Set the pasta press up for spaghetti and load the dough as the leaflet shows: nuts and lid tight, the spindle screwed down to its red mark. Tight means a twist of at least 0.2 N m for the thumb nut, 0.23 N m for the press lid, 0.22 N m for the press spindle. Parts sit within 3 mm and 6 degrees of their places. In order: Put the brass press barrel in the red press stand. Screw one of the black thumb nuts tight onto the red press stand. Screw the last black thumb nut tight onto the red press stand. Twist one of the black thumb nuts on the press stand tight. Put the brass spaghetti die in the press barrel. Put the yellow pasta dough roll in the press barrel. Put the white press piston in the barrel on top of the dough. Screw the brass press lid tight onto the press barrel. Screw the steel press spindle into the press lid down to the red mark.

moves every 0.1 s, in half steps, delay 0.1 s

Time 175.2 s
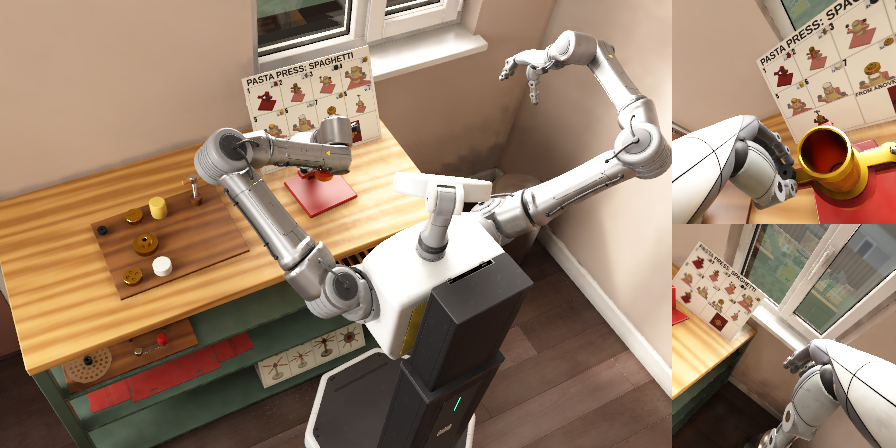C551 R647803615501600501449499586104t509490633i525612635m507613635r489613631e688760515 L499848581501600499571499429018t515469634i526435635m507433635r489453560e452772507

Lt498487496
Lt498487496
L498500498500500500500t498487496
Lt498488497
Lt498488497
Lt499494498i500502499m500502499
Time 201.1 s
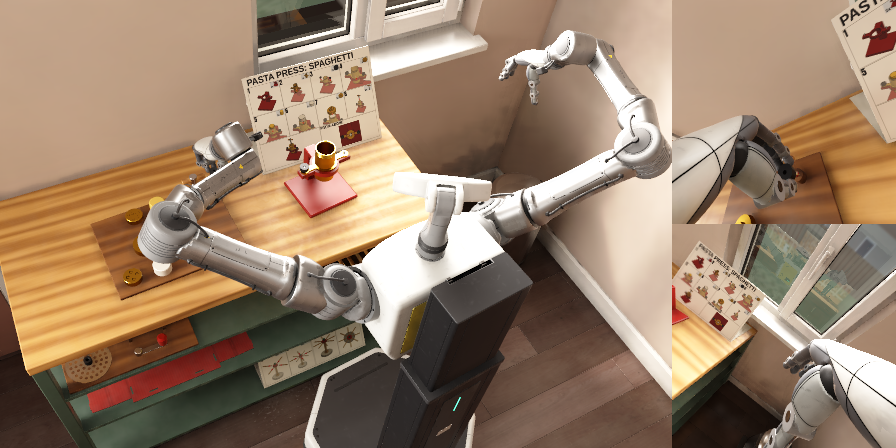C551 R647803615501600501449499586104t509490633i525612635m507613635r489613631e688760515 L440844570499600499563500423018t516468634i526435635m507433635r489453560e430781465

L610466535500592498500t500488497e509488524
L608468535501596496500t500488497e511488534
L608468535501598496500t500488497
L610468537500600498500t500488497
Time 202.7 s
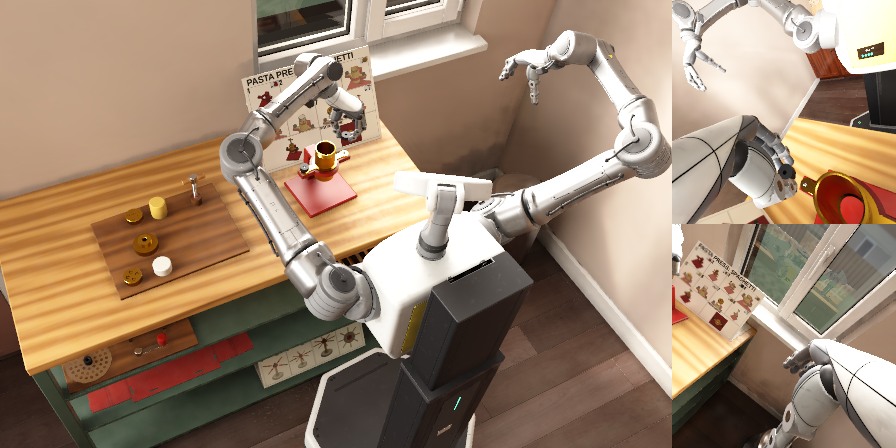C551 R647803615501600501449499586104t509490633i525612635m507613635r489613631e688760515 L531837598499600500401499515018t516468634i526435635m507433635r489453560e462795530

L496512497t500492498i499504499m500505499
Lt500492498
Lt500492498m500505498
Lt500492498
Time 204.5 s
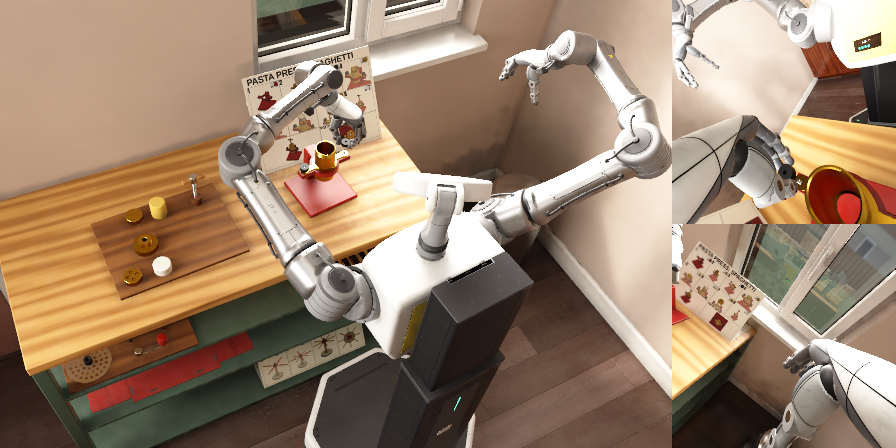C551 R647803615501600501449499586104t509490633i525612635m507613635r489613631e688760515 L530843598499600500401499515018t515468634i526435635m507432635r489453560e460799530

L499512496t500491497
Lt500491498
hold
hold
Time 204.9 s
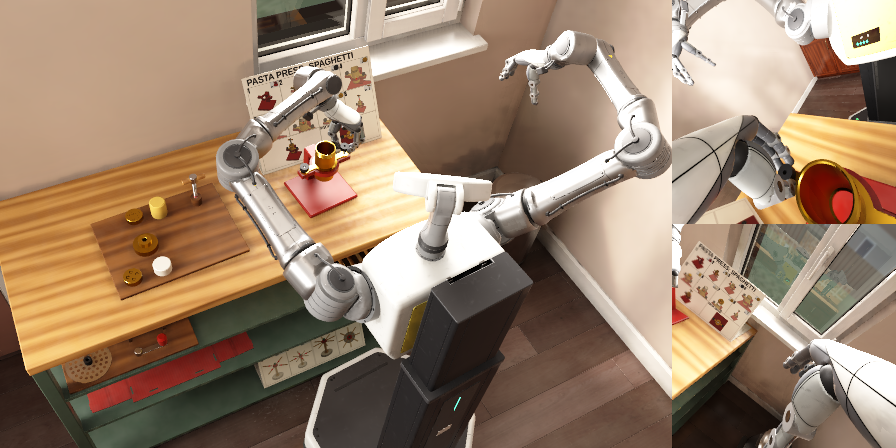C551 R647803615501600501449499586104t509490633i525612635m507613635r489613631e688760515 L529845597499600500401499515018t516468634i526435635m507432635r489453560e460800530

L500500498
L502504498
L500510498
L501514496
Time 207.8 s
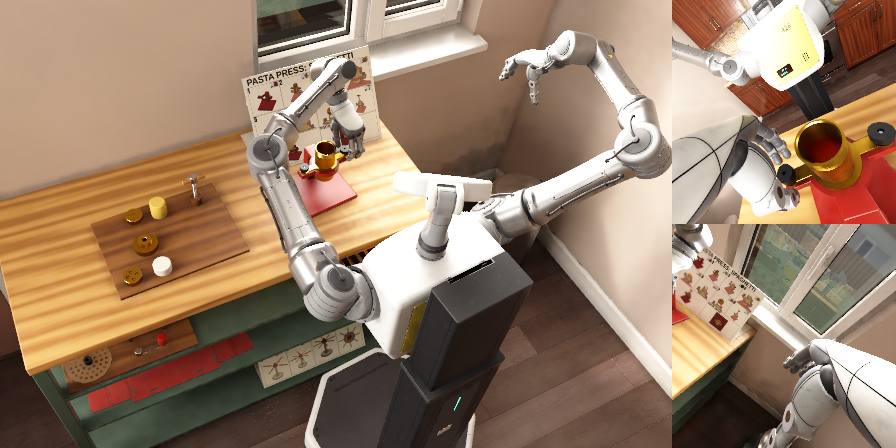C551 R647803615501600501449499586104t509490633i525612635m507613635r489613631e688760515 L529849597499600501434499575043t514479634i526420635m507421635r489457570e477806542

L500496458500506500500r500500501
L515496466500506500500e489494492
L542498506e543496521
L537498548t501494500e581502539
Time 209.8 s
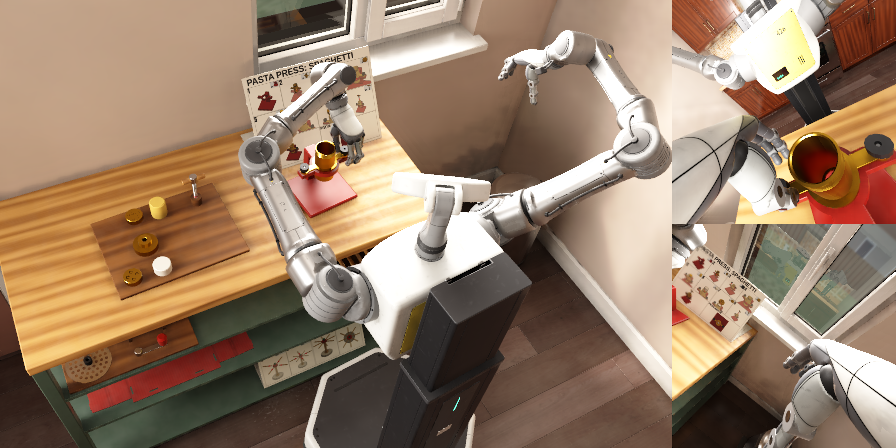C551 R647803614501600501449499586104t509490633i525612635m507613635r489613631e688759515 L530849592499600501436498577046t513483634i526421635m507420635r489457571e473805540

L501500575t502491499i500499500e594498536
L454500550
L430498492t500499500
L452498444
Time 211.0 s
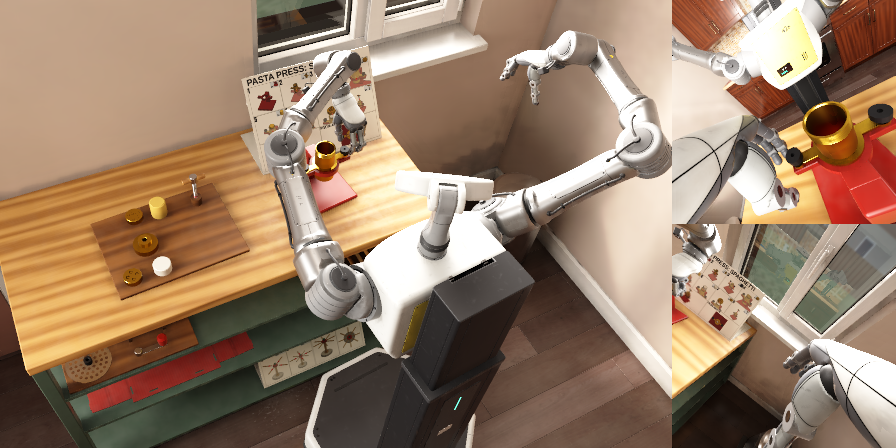C551 R648804615501600501450499586104t509490633i525612635m507613635r489613631e688760515 L528849602500600500436500577044t514478634i525413636m507421635r489457571e483806544

L500498421i500508499e426500467
L543498446i500503500e477498489
L566496502i500501500e544498519
L547498550
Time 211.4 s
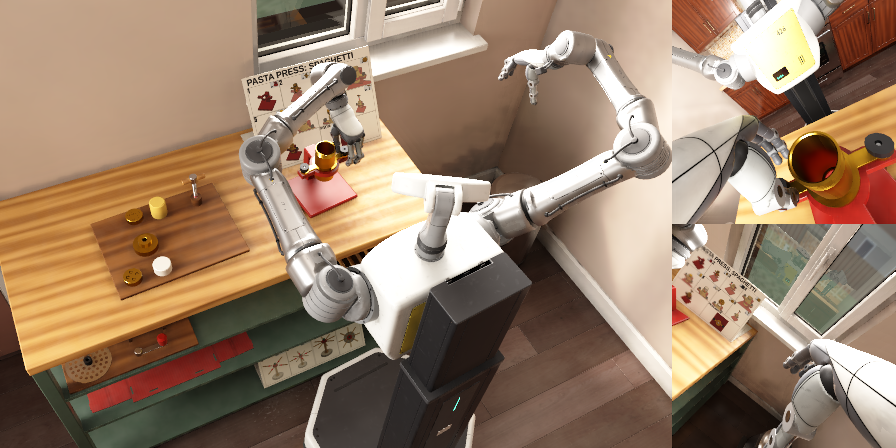C551 R647803614501600501449499586104t509490633i525612635m507613635r489613631e688760515 L530849592499600501436498577046t513483635i526421635m507421635r489457571e473805540

L501500573t501491499
L452500547
L430498492t500499500
L452498444e420498468
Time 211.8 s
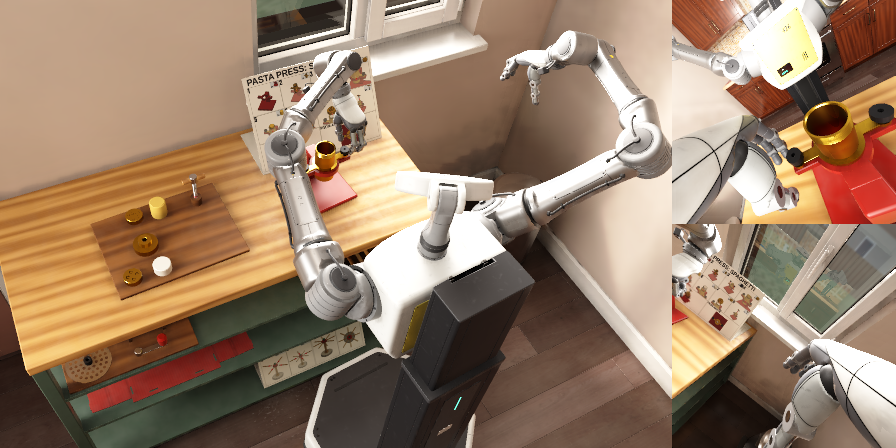C551 R648804615501600501450499586104t509490633i525612635m507613635r489613631e688760515 L530849603500600500436500577043t514477634i525416636m507421635r489457571e487806546

L498498421t500501500e424492464
L543500446
L566500502
L547500550
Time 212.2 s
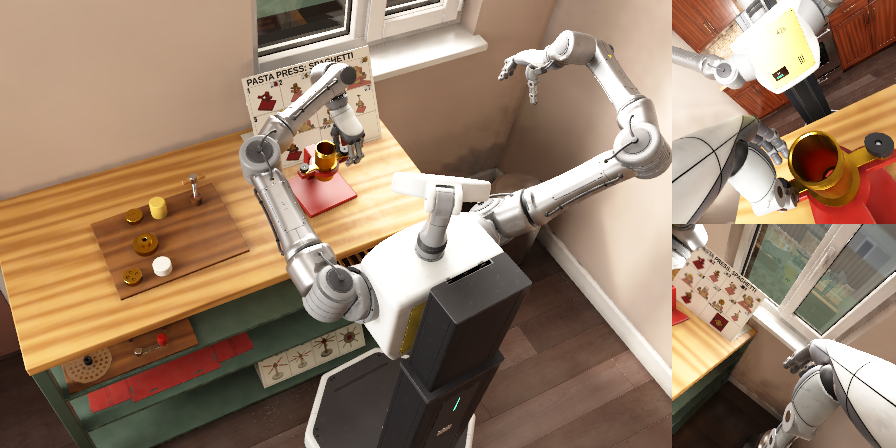C551 R647803614501600502449499586104t509490633i525612635m507613635r489613631e688759515 L530849592499600501436498577046t513483634i526421635m507421635r489457571e473805540

L501498573t501492500
L450498547
L429498489e464498486
L452498458e437494474
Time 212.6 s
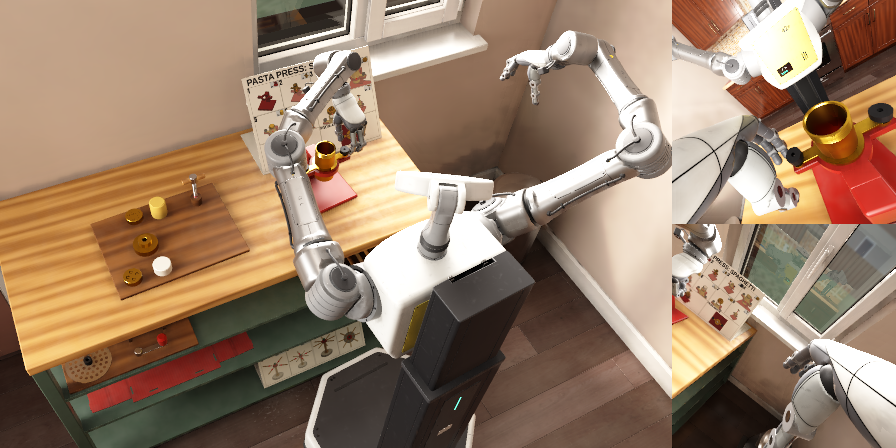C551 R648804615501600501450499586104t509490633i525612635m507613635r489613631e688759515 L530849604500600500436500577044t514478634i525416636m507421635r489457571e487806546

L500498462
L529500480
L527500492
hold
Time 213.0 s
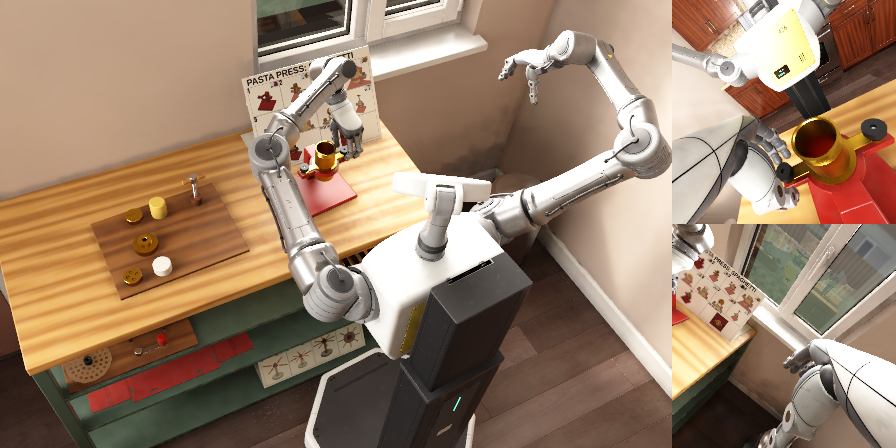C551 R647803615501600501449499586104t509490633i525612635m507613635r489613631e688759515 L529849597499600501436499577041t514478634i526421635m507420635r489457571e479806542

hold
hold
hold
L500498498
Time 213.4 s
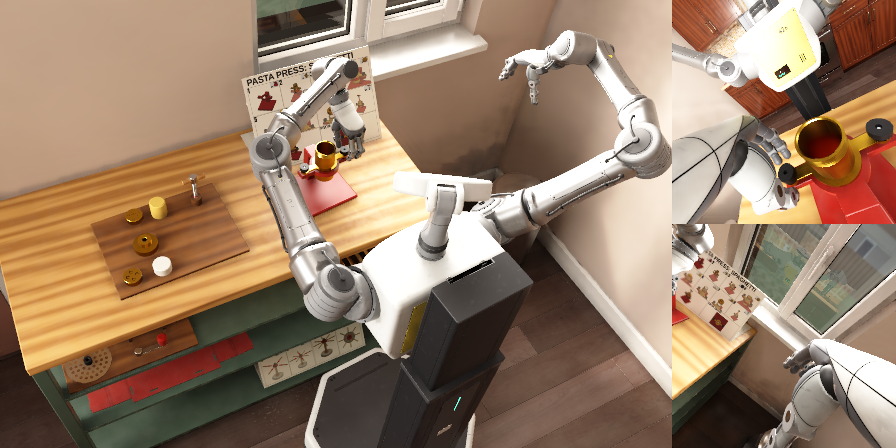C551 R647803615501600501449499586104t509490633i525612635m507613635r489613631e688760515 L530849597499600500436499577041t514478634i526421635m507421635r489457571e479806542

L500496484
L497494455500496500500
L508494461
L536496505
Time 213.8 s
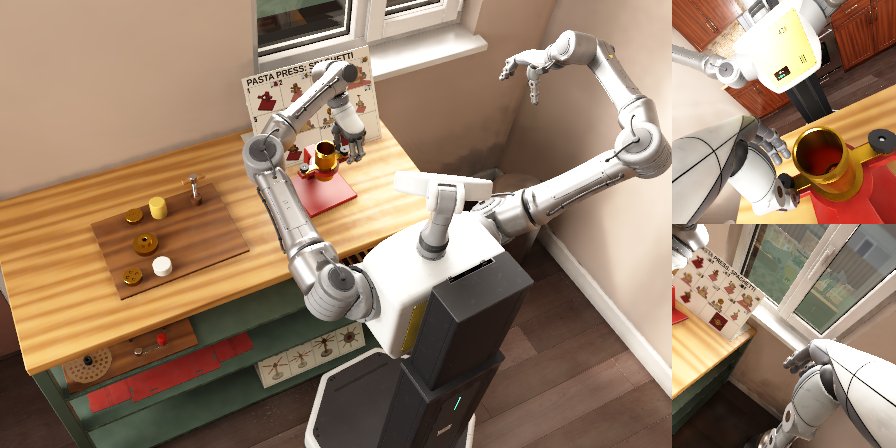C551 R647803615501600501449499586104t509490633i525612635m507613635r489613631e688760515 L530849592499600501435499576046t513483635i526421635m507421635r489457571e473805540

L535498550e578496532
L499498575500500500500t502491499
L452498547
L431500490t500499500
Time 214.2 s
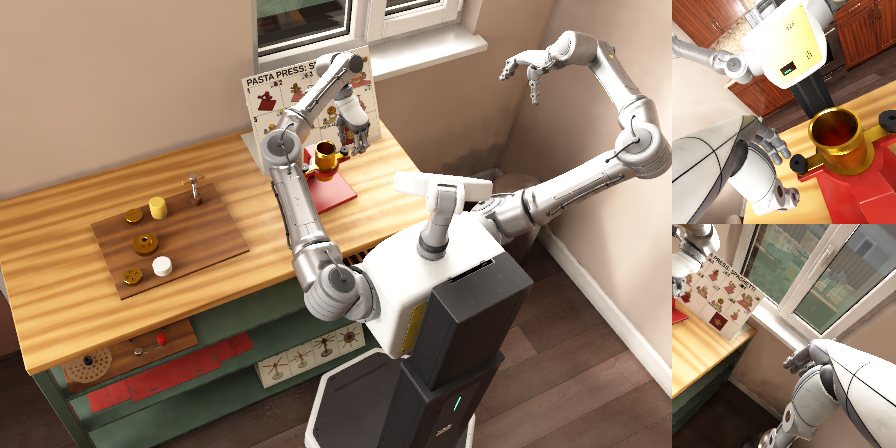C551 R648804615501600501450499586104t509490633i525612635m507613635r489613631e688760515 L530849604499600500435500576041t514477634i525419635m507421635r489457571e486805545

L450500442t500501500i500501500
L498500419i501509499e426494465
L545500444i500503500
L569498500i500501500
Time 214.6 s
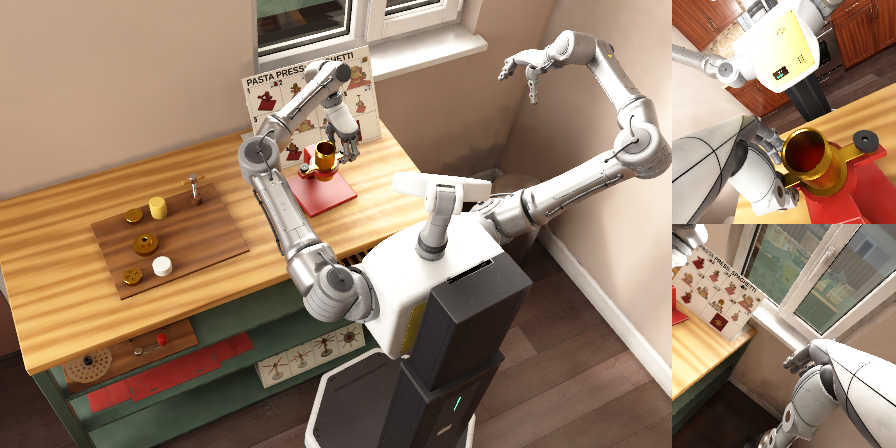C551 R646803614501600501449499586104t509490633i525612635m507613635r489613631e688759514 L527849592499600501434498576041t514478634i526421635m507420635r489457571e472805539

L545500551i500499500
L497500574
L450500547t501495500
L430500492t500499500e466500485
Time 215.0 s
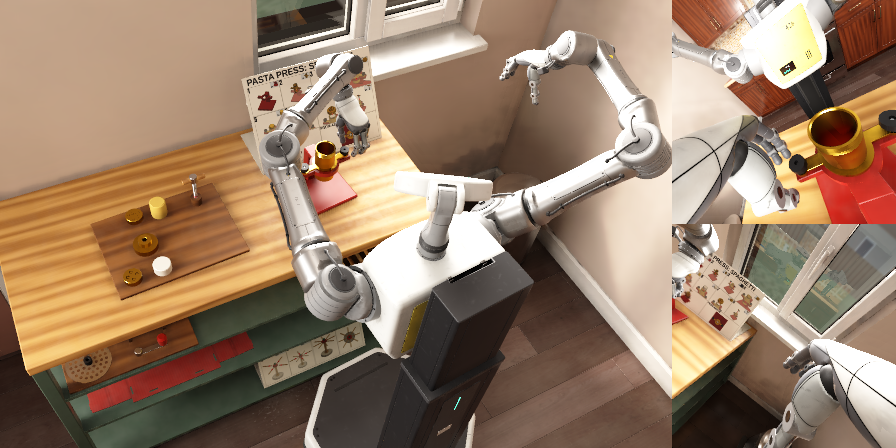C551 R648804615501600501450499586104t509490633i525612635m507613635r489613631e688760515 L532849603499600500434500576042t514479634i526420635m507421635r489457571e484806545

L451498446e426494469
L501498423i500509500e430494465
L545498446
L566498502i500501500
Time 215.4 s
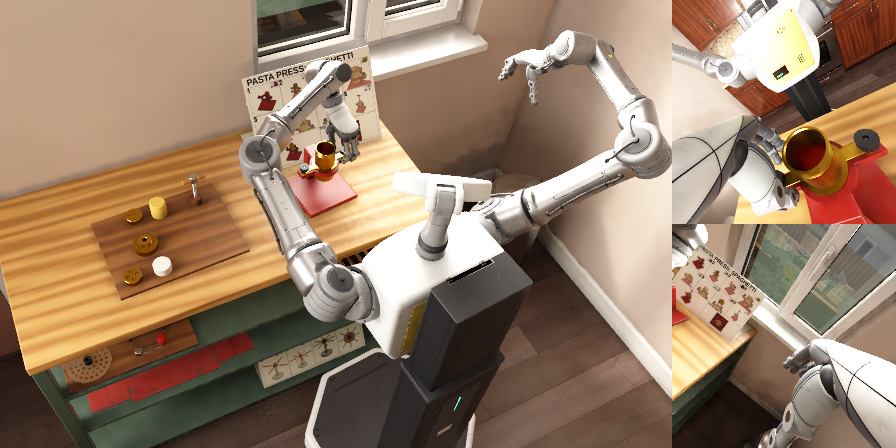C551 R647803614501600501449499586104t509490633i525612635m507613635r489613631e688759514 L527849592499600501434498576041t514478634i526420636m507420635r489457571e473805539

L543498551
L497498574t501493500i500499500
L449498545t501496500e538502516
L429500487t500499500e460498482
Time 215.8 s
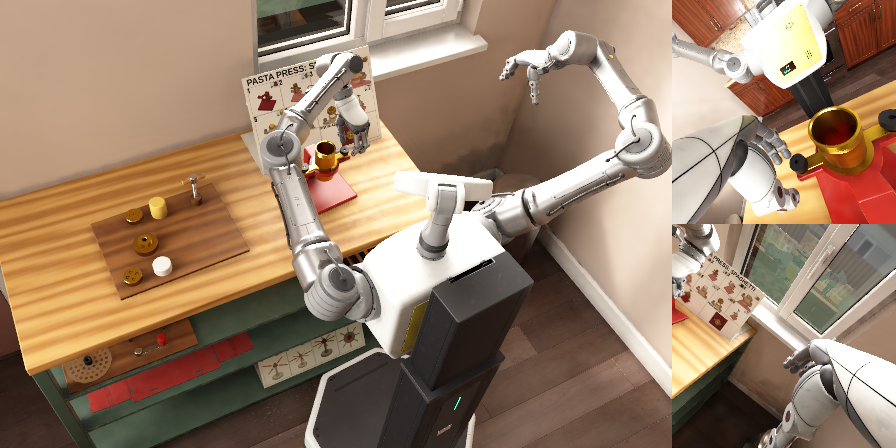C551 R648804615501600501450499586104t509490633i525612635m507613635r489613631e688760515 L532849603499600500435500576042t514479634i526421636m507421635r489457571e485806545

L452498442e420498466
L502500421i500510499m500501500e428498465
L545500446i500503500m501505499
L566500502m500501500
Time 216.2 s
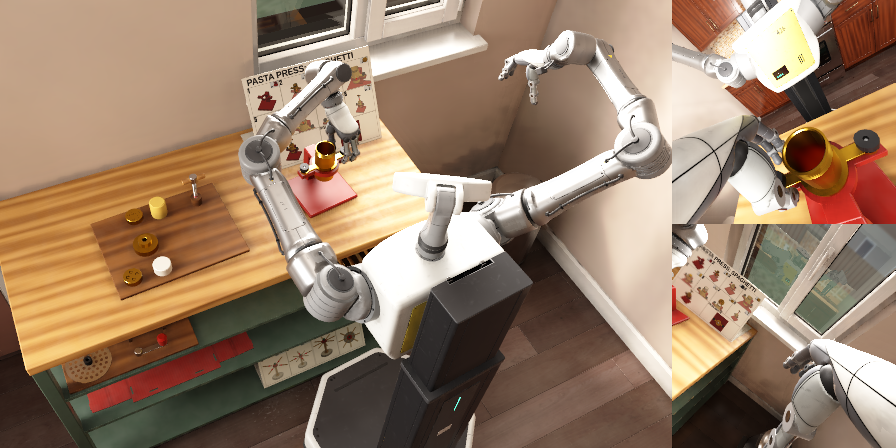C551 R646803614501600501449499586104t509490633i525612635m507613635r489613631e688759515 L527849592499600501434498576041t514478634i526421635m507420635r489457571e473805539

L545500551i500499500
L499500573
L450500547t501496500
L429498489t500499500e465500489
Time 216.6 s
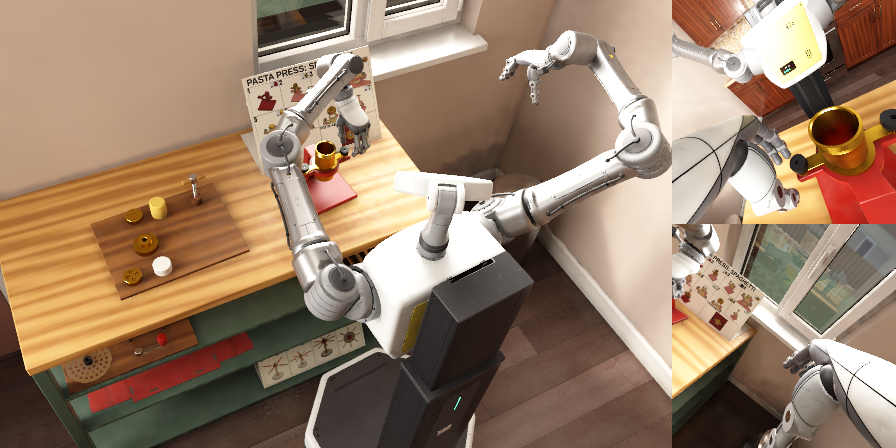C551 R648804615501600501450499586104t509490633i525612635m507613635r489613631e688760515 L532849603499600500435500576042t514479634i526420635m507421635r489457571e485806545

L452498444e422494466
L500500421i501509499e428492465
L543500444
L567500500i500501500
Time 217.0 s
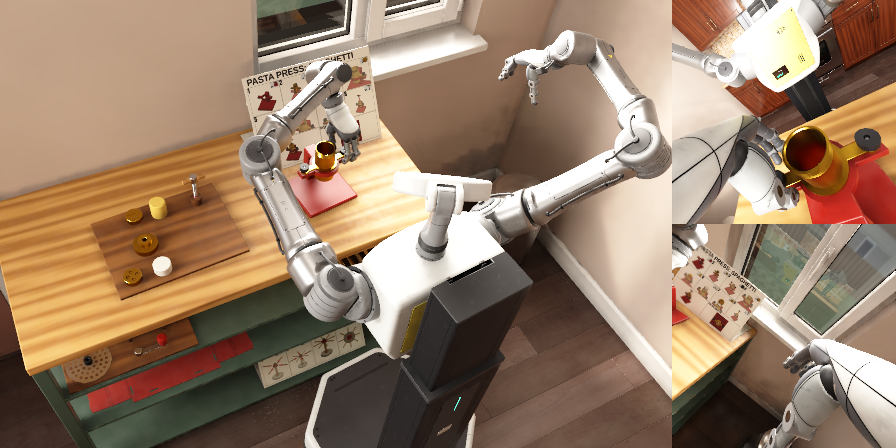C551 R647803614501600501449499586104t509490633i525612635m507613635r489613631e688759514 L527850592499600501434498575041t514478634i526420635m506420636r489457571e473805540

L544498533498492500500
L498498526498476498500t501492499
L463496506500458498500t501492499
L466496495502444498500t500498500e436492466
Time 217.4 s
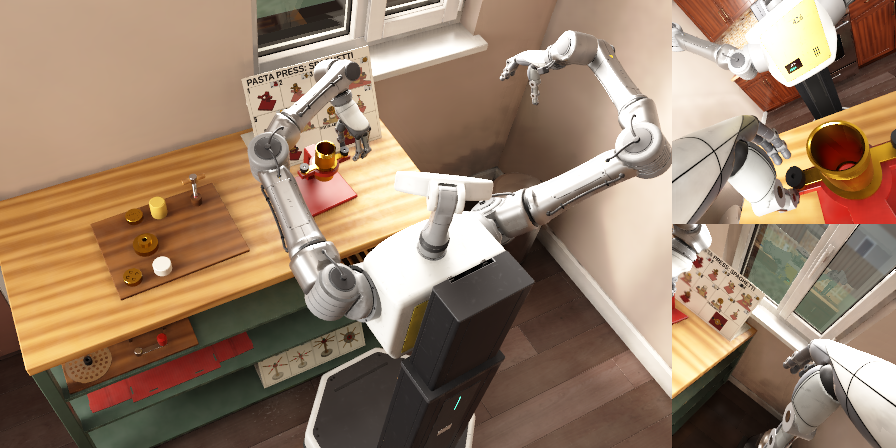C551 R648804616501600501449499586104t509490633i525612635m507613635r489613631e688760515 L532850597499600500426499567042t514479634i526421635m507421636r489457571e477805542

L485496494502440500500e443488465
L498498498500444500500t500501500e454488469
L502498498500458498500
L502498498502478498500
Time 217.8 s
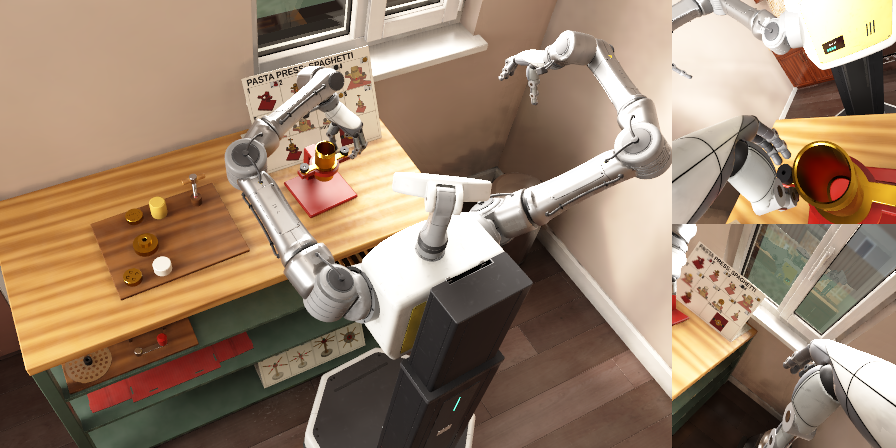C551 R647803615501600501449499586104t509490633i525612635m507613635r489613631e688759515 L529849597498600499405498532041t514478634i526421635m507421636r489457571e465803534

L498498498
hold
hold
hold
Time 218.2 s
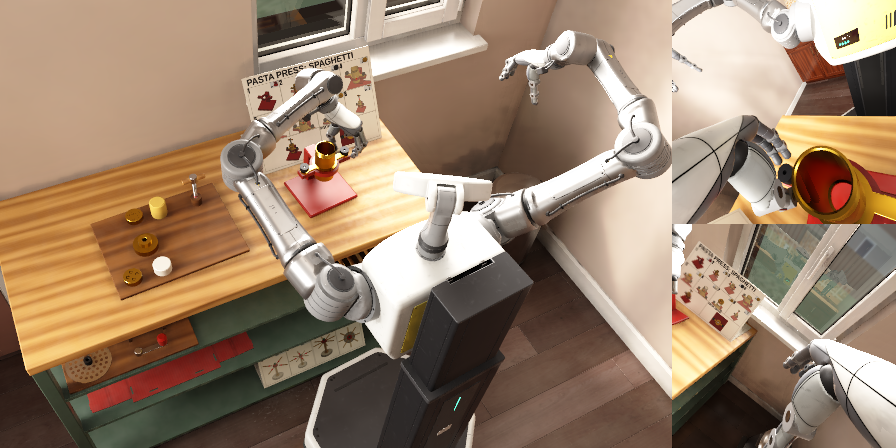C551 R647803615501600501449499586104t509490633i525612635m507613635r489613631e688760515 L529849597499600500404499526041t514478634i526421635m507421636r489457571e462802532

hold
Lt500497500i500503500m500504500
Lt501494500i500507500m500507500
Lt501491500i500510500m500510500
Lt502490501i500511500m500511500
Lt502490501i500511500m500511500
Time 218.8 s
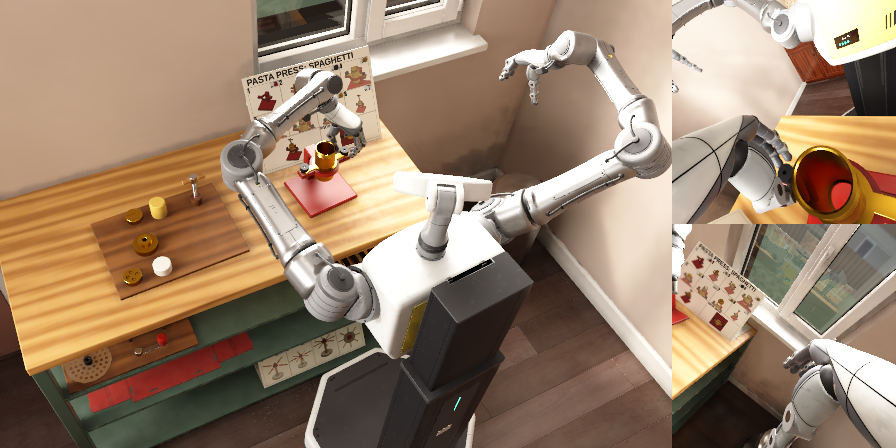C551 R647803615501600501449499586104t509490633i525612635m507613635r489613631e688760515 L529849597499600500404499526029t515472634i526428635m507428636r489457571e462802532

Lt501493500i500505500m500501499
Lt501493498i499503499m500505498
Lt502480493i498508497m500511495r500499498
Lt503470487i497514494m499517492r500500497
Lt502476491i498512496m499514494r500500497
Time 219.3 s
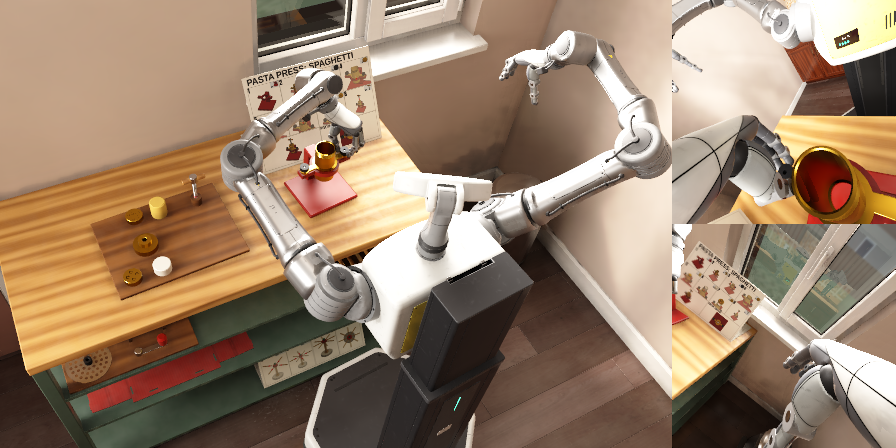C551 R647803615501600501449499586104t509490633i525612635m507613635r489613631e688759515 L529849597499600500404499526018t516467635i526434636m507432636r489456570e462802532

L501498496500512500500t502477492i498511496r500500497
L501498496500536500500t502477492r500500497
L501498496500554500500t502477491r500500497e553512538
L501498496500560500500t502475491m500514494r500499497
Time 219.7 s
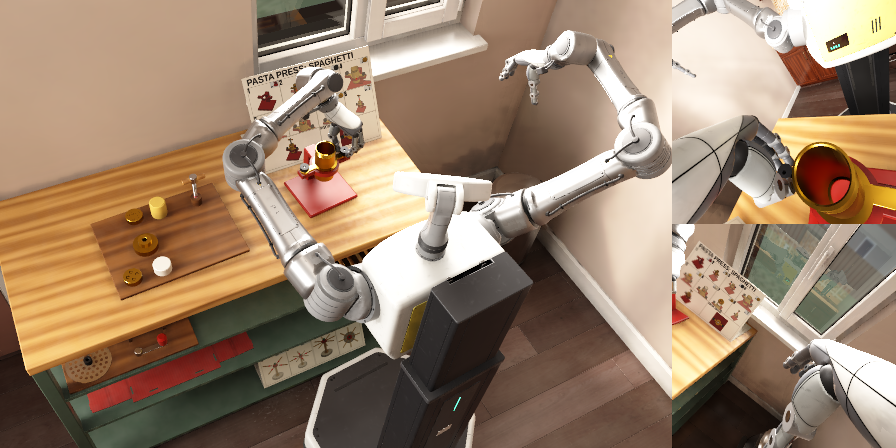C551 R647803615501600501450499586104t509490633i525612635m507613635r489613631e688760515 L529849597499600501409499542016t516467634i525435635m506433636r489456566e467804536

L501496496500548500500t503472489i498512495m500515493r500499497
L503498496500526502500t503469487i498514494m500517492r500499497
L503498494500510502500t503467487r500499497
Lt503468487
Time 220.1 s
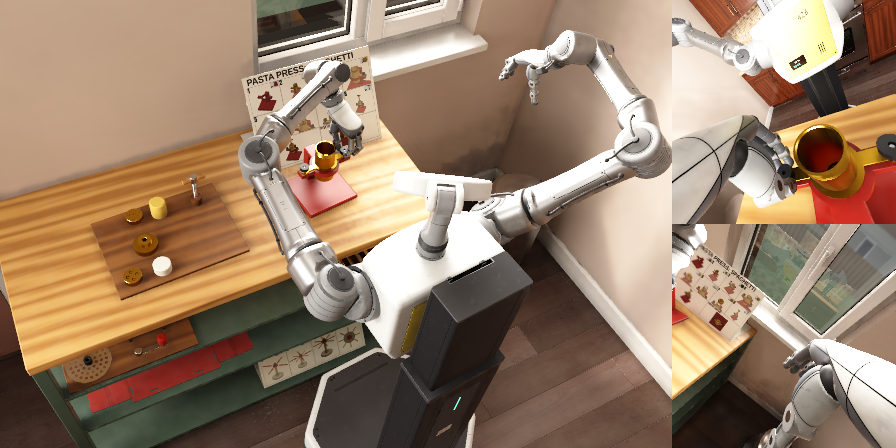C551 R647803615501600501449499586104t509490633i525612635m507613635r489613631e688760515 L529849597500600501423499564016t516466634i526436635m506433635r489455563e473805539

Lt503468486i497513495r500499499
Lt503467486m500517492r500499499
Lt503468486
L503496496500516500500t503468486
L503496496500540500500t503468486
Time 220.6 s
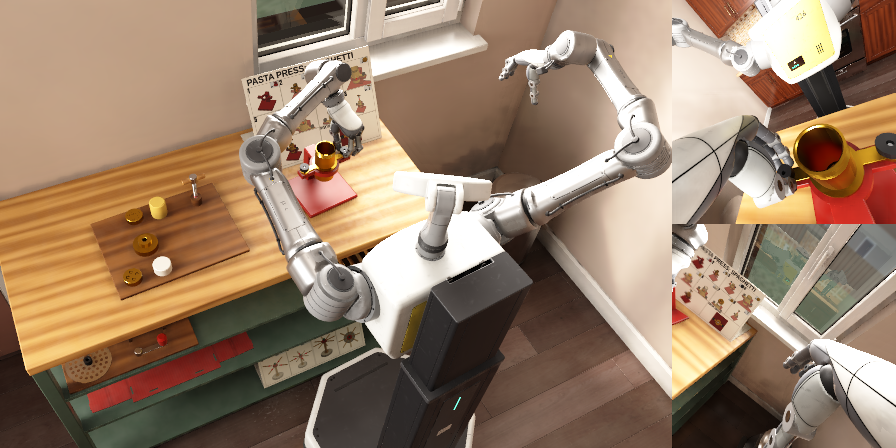C551 R647803615501600501449499586104t509490633i525612635m507613635r489613631e688760515 L529849597499600501425499566016t516466634i525436634m506433636r489454560e474806540

L505496497500556500500t503468486e562502530
L507498497500560500500t502468487e569484527
L505496497500550502500t502468487e562474519
L503496496500528502500t502467487
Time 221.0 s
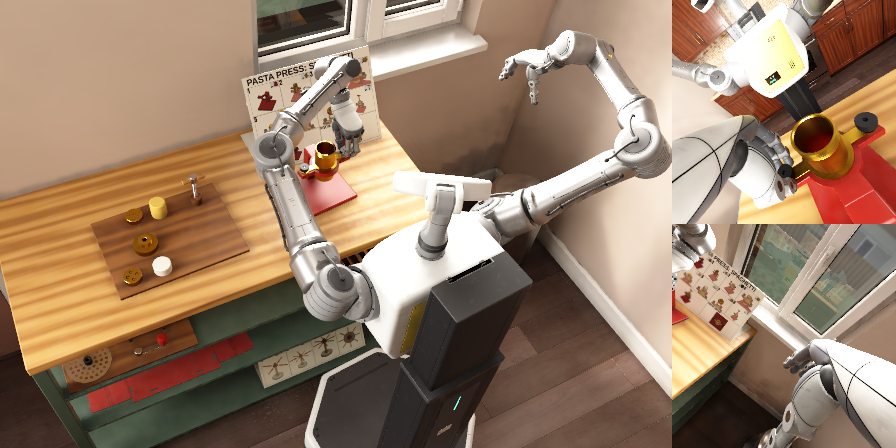C551 R647803615501600501449499586104t509490633i525612635m507613635r489613631e688760515 L529849597500600501450500587016t516467634i525435635m506434635r489454560e483805544

Lt502467486m499515493
Lt502467486
Lt502467486
Lt502467486i498515494
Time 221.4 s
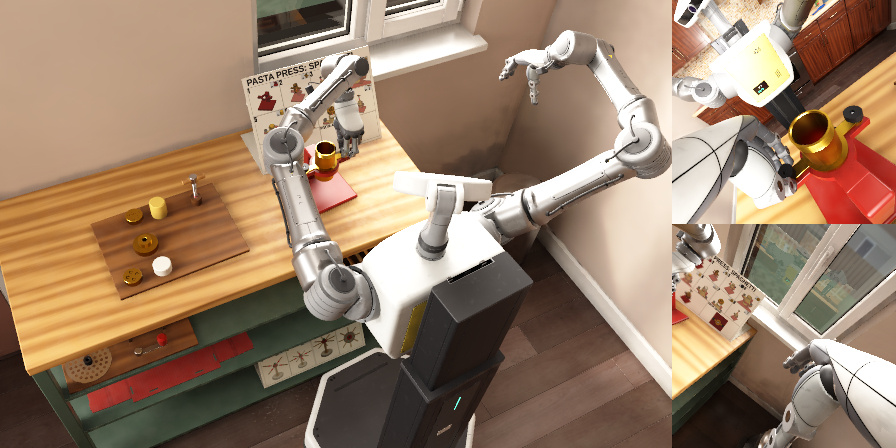C551 R647803615501600501450499586104t509490633i525612635m507613635r489613631e688760515 L529849597500600500460500592016t516467634i525435635m505435635r489454560e486803545

Lt502467486m501514493
L501496494502516500500t502467486e518492505
L503498494502540500500t502467486e548458505
L501496494500556500500t502467486e572432503
L501496494500562500500t502467487e581432502
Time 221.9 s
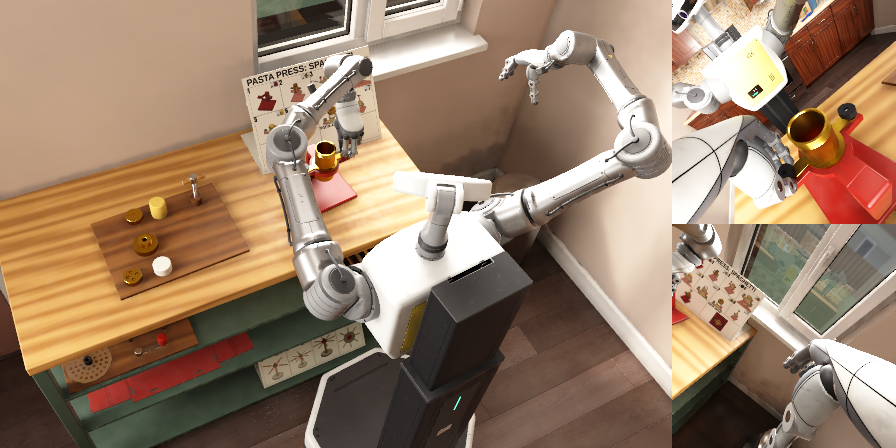C551 R647803615501600501450499586104t509490633i525612635m507613635r489613631e688760515 L529849597500600501472499596016t516467634i526435635m506435635r489454560e490799545

L501496494500550500500t502467487e563456499
L501496494500528502500t501467487m500514494
Lt501467486
Lt501467486
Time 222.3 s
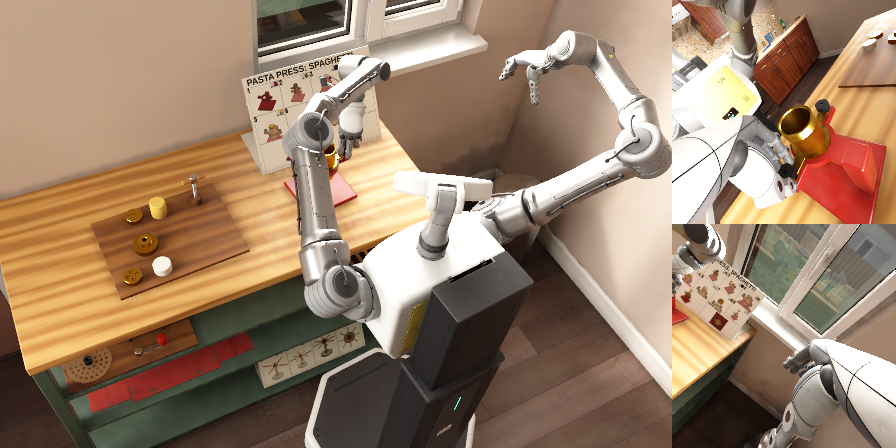C551 R647803615501600501449499586104t509490633i525612635m507613635r489613631e688760515 L529849597500600501504499600016t516467634i526435635m506435635r489454560e501789545

Lt501467486
Lt501467486
Lt501467486
Lt500483495i498508498m500507497
L501494494t500501500i500501500m500501500
Li500499500m500499500
L501494494
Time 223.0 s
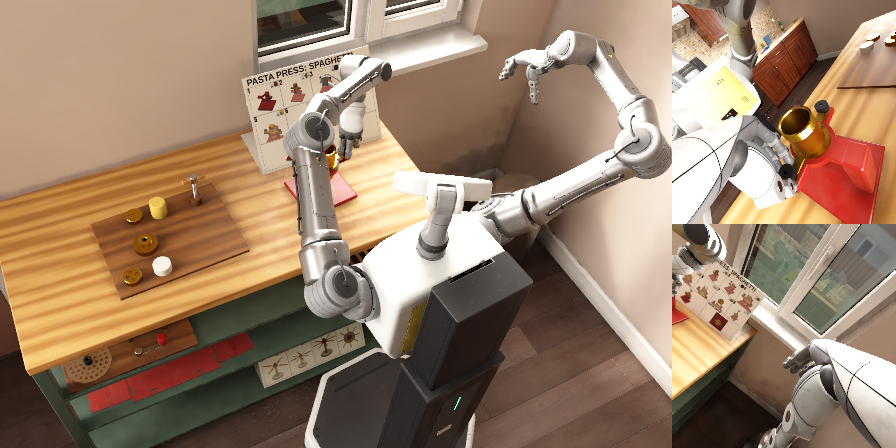C551 R647803615501600501449499586104t509490633i525612635m507613635r489613631e688760515 L529849597500600500504500600019t515470634i526434635m505435636r489454560e501789545

L499494496502498500500t500499500i500499500m500499500e508496501
L499496496502492500500i500499500m500498500e506496501
L499498496500470500500t500502499i500495500m500495500r500500501e496500499
L499500496500436498500t499506499i500492500m501491500r500502505
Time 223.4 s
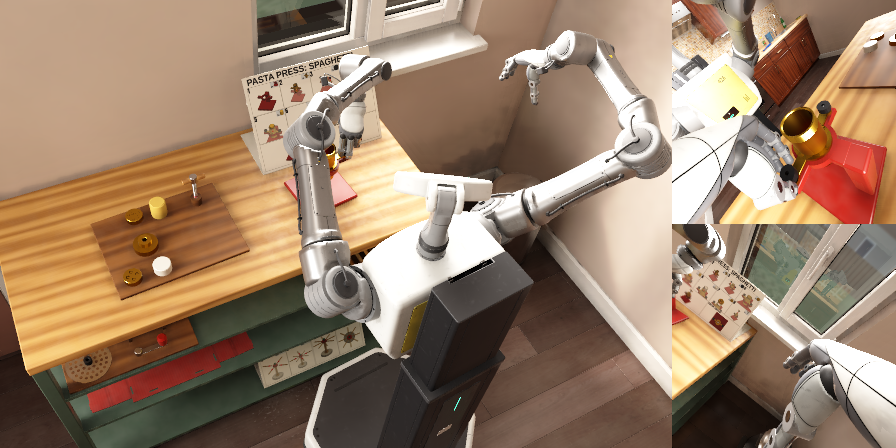C551 R647803615501600501449499586104t509490633i525612635m507613635r489613631e688759515 L529849597499600501495499600024t515472634i526431635m505432635r489454560e501788544

L496500497500420498500t499507499i500491500m501491500r500503507
L496498497500424498500t499504500r500503507e435514488
L498498498500432498500r500501506e423526484
L499500496500434498500t500499500r500500504e418532482
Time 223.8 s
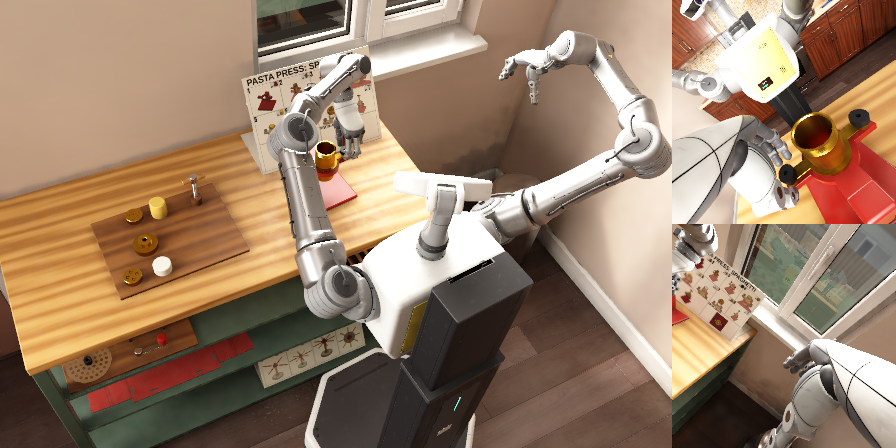C551 R647803615501600501449499586104t509490633i525612635m507613635r489613631e688760515 L529849597499600501444499583039t514477634i526423635m506423635r489457569e487789541

L499500496500434498500e416534477
L499498496500434498500r500500501e417538473
L496498497500436498500r500500501e426528471
L498498498502436498500
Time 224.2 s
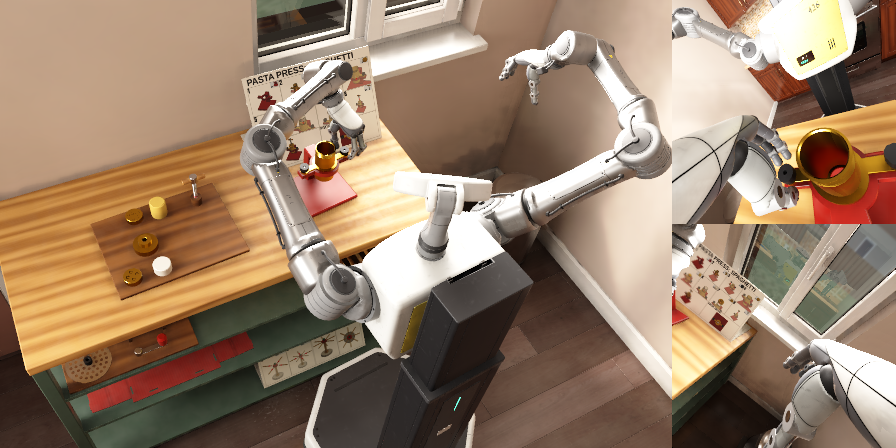C551 R647803615501600501449499586104t509490633i525612635m507613635r489613631e688760515 L529849597498600500415499553038t514477634i526422635m506423635r489457571e474794537

L500498498502450498500
L499498496500474498500
L498498498500492498500
hold
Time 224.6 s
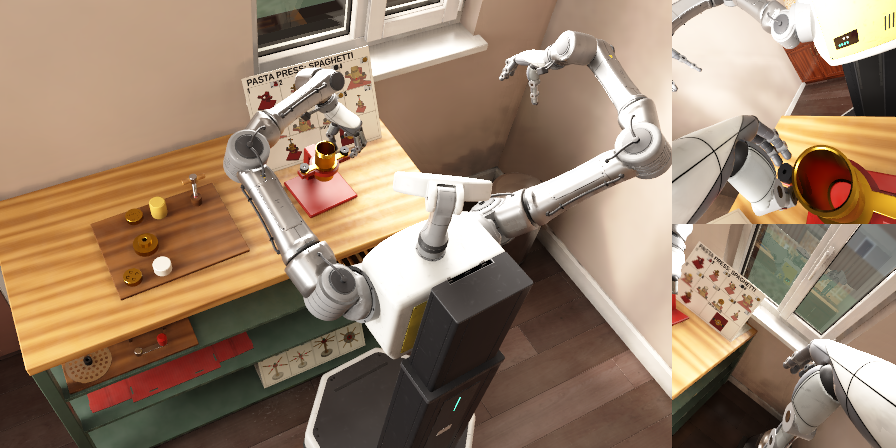C551 R647803615501600501449499586104t509490633i525612635m507613635r489613631e688759515 L529849598499600500404499526038t514476634i526422635m506423635r489457571e465793531

hold
hold
hold
L503498494t500498500i500503500m500504500
Lt501494501i500506500m500507500
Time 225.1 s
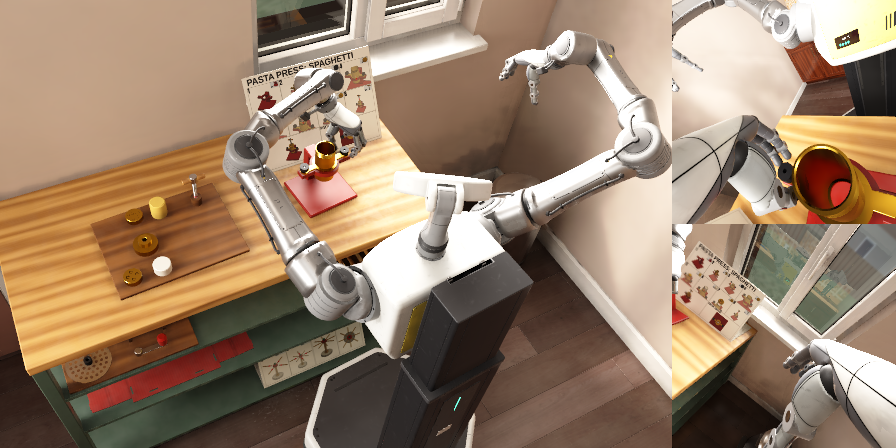C551 R647803615501600501449499586104t509490633i525612635m507613635r489613631e688759515 L529849598499600500404499526038t514476634i526422635m506423635r489457571e464794531

Lt501491501i500509500m500510500
Lt502489500i500511500m500510500
Lt502489500i500511500m500505500
Lt500501499i500505500m500500499
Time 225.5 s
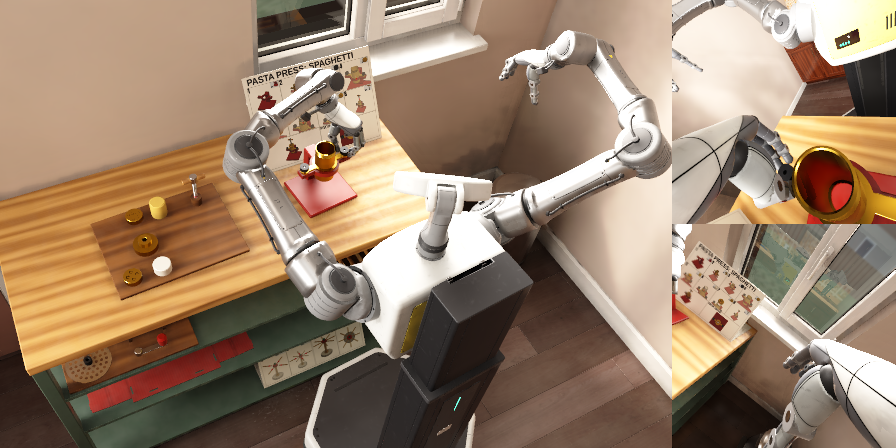C551 R647803615501600501449499586104t509490633i525612635m507613635r489613631e688759515 L529849598499600500404499526020t515469635i526433636m507432636r489457571e464793531

Lt501493498i499502499m500505498
Lt502479493i498508496m500511495r500499497
Lt503473491i497511496m500514495r500500497
L501498496500504500500t503474491r500500497
L501498496500524500500t502475491r500500497
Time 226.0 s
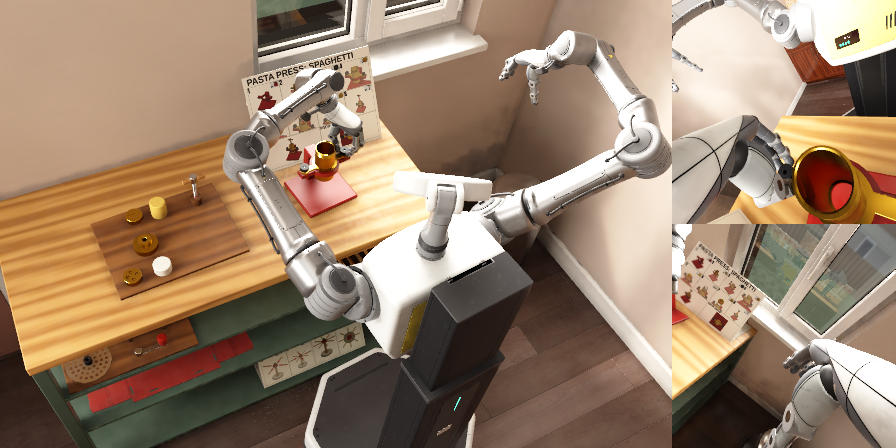C551 R647803615501600501449499586104t509490633i525612635m507613635r489613631e688759515 L529849598499600500404499527017t516467634i526435635m507433636r489456569e465794532

L501498496500548500500t502475491r500500497e542520531
L501498496500558500500t503472489i498512495m499514493r500500497
L501498494500556500500t503469488i498515494m499515493r500499497
L499498494500538500500t504466485i498517493m499516492r500499497
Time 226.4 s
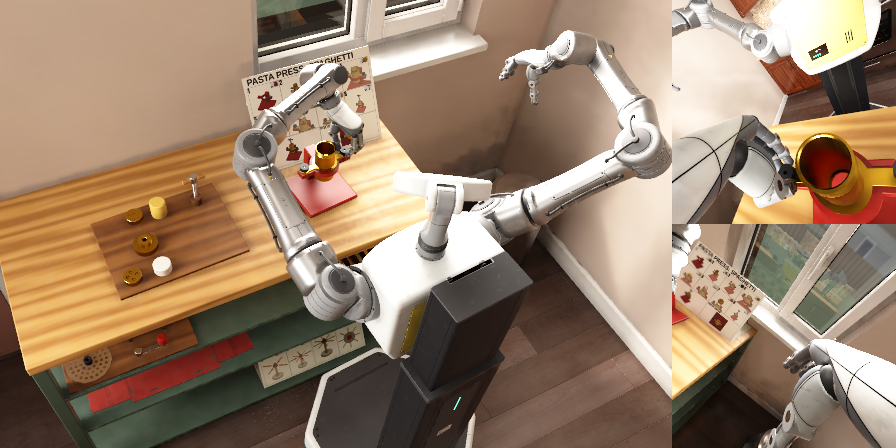C551 R647803615501600501450499586104t509490633i525612635m507613635r489613631e688760515 L530849597499600500414499552017t516467634i525434636m507434635r489456565e471797536

Lt504466486m499515493r500499497
L501498494500506502500t504466486r500499497
Lt503467486i497515494
Lt503467486r500499499
